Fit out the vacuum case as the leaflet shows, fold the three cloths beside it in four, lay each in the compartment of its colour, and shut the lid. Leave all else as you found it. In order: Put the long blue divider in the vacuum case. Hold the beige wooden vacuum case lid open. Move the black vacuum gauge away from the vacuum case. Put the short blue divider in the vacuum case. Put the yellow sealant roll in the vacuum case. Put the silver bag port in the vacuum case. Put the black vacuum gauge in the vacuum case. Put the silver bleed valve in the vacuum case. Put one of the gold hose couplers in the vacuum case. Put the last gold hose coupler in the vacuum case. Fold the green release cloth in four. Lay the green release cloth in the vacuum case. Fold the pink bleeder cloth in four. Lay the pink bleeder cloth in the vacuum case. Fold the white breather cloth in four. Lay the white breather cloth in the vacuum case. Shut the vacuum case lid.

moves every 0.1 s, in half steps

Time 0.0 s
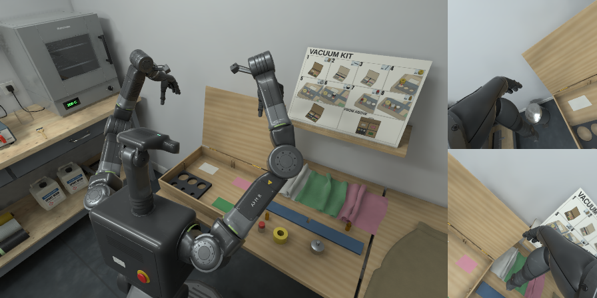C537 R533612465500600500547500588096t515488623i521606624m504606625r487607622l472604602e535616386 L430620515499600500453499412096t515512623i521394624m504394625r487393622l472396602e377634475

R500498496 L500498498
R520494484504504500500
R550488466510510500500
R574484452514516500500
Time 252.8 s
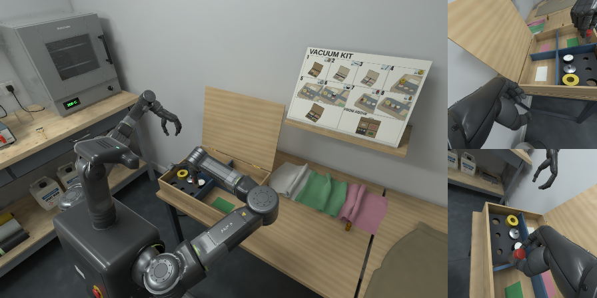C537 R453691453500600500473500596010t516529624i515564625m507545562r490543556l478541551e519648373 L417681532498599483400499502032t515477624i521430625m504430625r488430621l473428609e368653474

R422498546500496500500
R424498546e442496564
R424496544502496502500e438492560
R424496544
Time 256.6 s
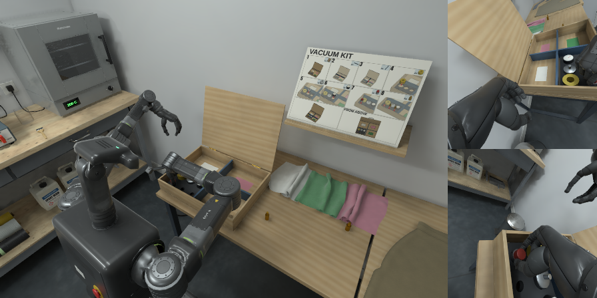C537 R423712473500600500468500595011t516528624i515564625m507545562r490543556l478541551e492662399 L417681532499599483400499502032t515477624i521430625m504430625r488430621l473428609e368653474

Rt500507499i501493499
Rt499500500i500499500
Rt500499500i500501500
Rt500499500i500502500
Rt500498500i500502500
Rt500497500i500503500
hold
Rm500499503r500499502l500499501
Rt500499500i500501500m500498507r500499504l500499503
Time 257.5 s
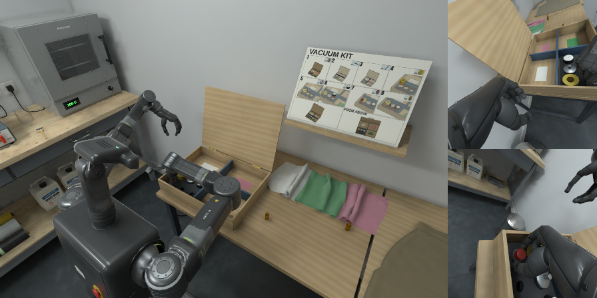C537 R423713473500600500468500595017t515524624i515569625m507545563r490543556l478541551e492662399 L417681532498599483400499502032t515477624i521430625m504430625r488430621l473428609e368653474

Ri500501500m500498508r500497505l501498506
Ri500501500m500499507r500499506l500500504
Rt500499500i500501500m500500502l500500502
Rm500500502r500501503l500500502
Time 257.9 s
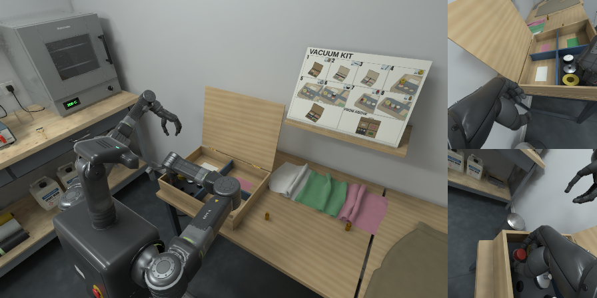C537 R423713473500600500468500595017t515524624i515570625m507543571r490541563l478540556e492662399 L417681532499599483400499502032t515477624i521430625m504430625r488430621l473428609e368653474

Rm500500502r500500502
Rr500500502
Rm500501502l500500502
Rr500499501
R502498496
R502498494
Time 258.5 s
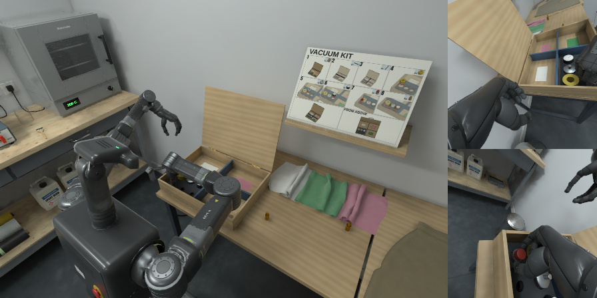C537 R423713473500600500468500595019t515523624i515571625m507543574r490540566l478540559e493662399 L417681532499599483400499502032t515477624i521430625m504430625r488430621l473428609e368653474

Rl501499501
hold
hold
R500480498
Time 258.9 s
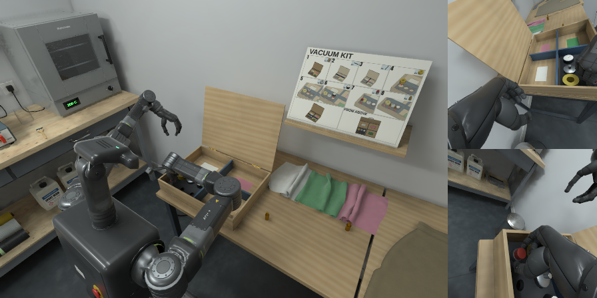C537 R423712473500600500468500595019t515523624i515571625m507544574r490540566l479539560e493662399 L417681532499599483400499502032t515477624i521430625m504430625r488430621l473428609e368653474

R500462498
R500452498
R500452496
R500452498
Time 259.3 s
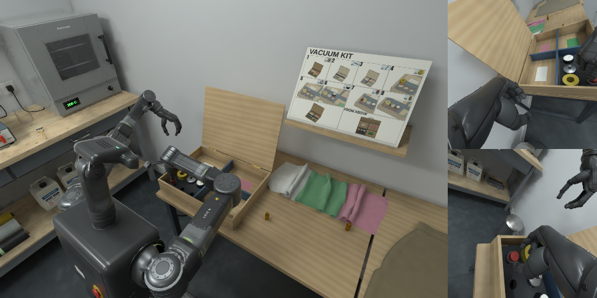C537 R423703473500600500468499595019t515523624i515571625m507544574r490540566l479539560e493658399 L417681532499599483400499502032t515477624i521430625m504430625r488430621l473428609e368653474

R500456498
R500472498
hold
hold
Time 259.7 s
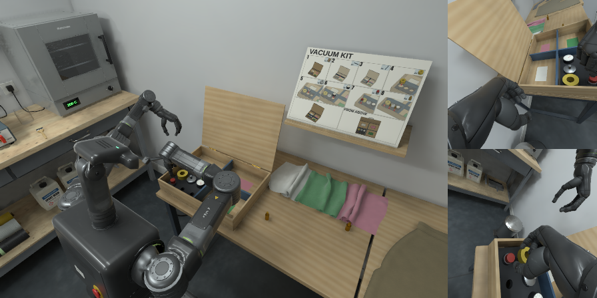C537 R423699473500600500468500595019t515523624i515571625m507544574r490540566l479539560e492655399 L417681532499599483400499502032t515477624i521430625m504430625r488430621l473428609e368653474

R536484480500502500500t500502500i500498500
R572472462500504500500t500503500i500496500l500500499e562486460
R596474452500506500500t500501500i500498500e576484446
R598488452500504500500t500503499i500496499e576496440
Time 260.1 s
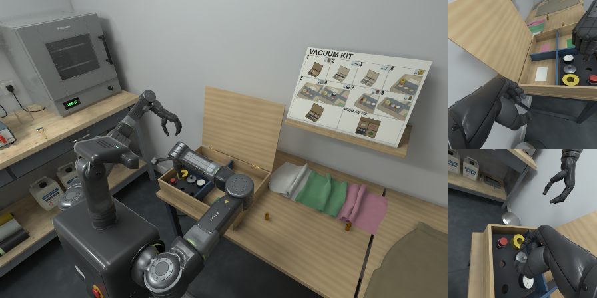C537 R435695467500600501470499596015t515525624i515568625m507544574r490540566l479539559e503653392 L417681532498599483400499502032t515477624i521430625m504430625r488430621l473428609e368653474

R598498450500504500500t499500500i500501500e574506434
R598502448500504500500i500501500l500500501e570510430
R598498448498504500500t500499501e564508426
R598498450498504500500e558510424
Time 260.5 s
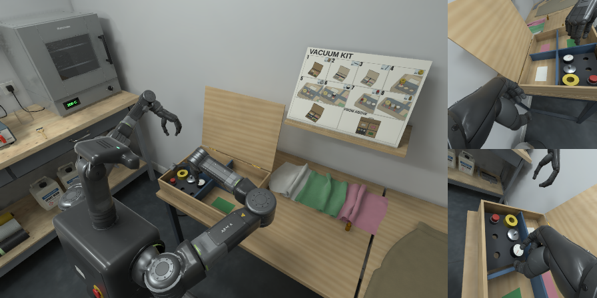C537 R458695456500600501474499596015t515525624i515568625m507544574r490540566l479539560e518654377 L417681532499599483400499502032t515477624i521430625m504430625r488430621l473428609e368653474

R596498452500504500500e552506420
R596500450500504500500
R598500450498504500500
R598500450498504500500
